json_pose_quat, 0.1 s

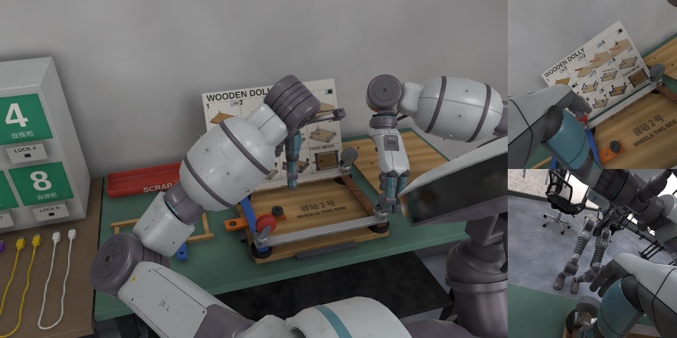R 612 -167 125, 0 0 -100, -95 30 0, 67, tips 21 14 153, 30 102 155, 6 102 155. L 688 86 212, 0 0 -100, -100 0 0, 119, tips 21 14 152, 30 -130 154, 6 -130 154. Base. Camera -89 341 771, 80 -19 -57, -25 -97 -3
{"right": {"position": [0.612, -0.167, 0.125], "rotation": [0.001, 0.591, -0.806, 0.000], "gripper": 0.067, "thumb": [0.021, 0.014, 0.153], "index": [0.030, 0.102, 0.155], "middle": [0.006, 0.102, 0.155]}, "left": {"position": [0.688, 0.086, 0.212], "rotation": [0.000, -0.707, 0.707, 0.000], "gripper": 0.119, "thumb": [0.021, 0.014, 0.152], "index": [0.030, -0.130, 0.154], "middle": [0.006, -0.130, 0.154]}, "base": [0.000, 0.000, 0.000]}

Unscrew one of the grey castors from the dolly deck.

{"right": {"rotation": [0.001, 0.423, -0.906, 0.000], "gripper": 0.068, "thumb": [0.022, 0.014, 0.153]}}
